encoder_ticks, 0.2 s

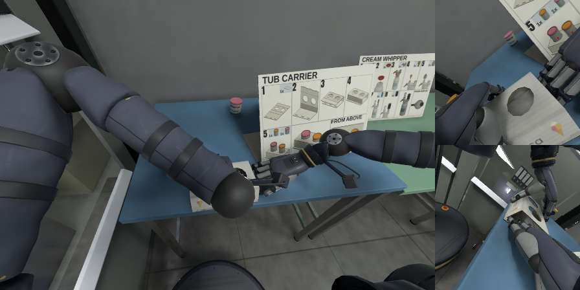R joints -53 110 33 122 138 -42 -77, 369 -214 -25, 1 13 -99, -4 99 13, 30, tips 55 104 74, 27 144 97, 4 154 101, -18 145 97, -40 123 85. L joints 112 0 -107 127 63 -93 134, 377 -47 29, 14 0 -99, -99 -7 -14, 96, tips 16 23 116, 22 -110 122, 4 -107 125, -12 -103 122, -28 -107 101. Torso joints 523. Base. Camera 129 -7 437, 70 -7 -71, -9 -100 0
1443,3299,2424,3433,3615,1569,1167,30,55,104,74,27,144,97,4,154,101,-18,145,97,-40,123,85,3324,2046,828,3498,2769,987,3573,96,16,23,116,22,-110,122,4,-107,125,-12,-103,122,-28,-107,101,523,0,0,2048

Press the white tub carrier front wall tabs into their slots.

1446,3319,2410,3430,3592,1574,1188,15,55,104,74,27,144,97,6,127,123,-18,145,97,-40,123,85,3319,2049,824,3491,2774,995,3563,96,13,19,118,21,-100,127,4,-107,125,-12,-102,122,-28,-105,102,522,0,0,2048
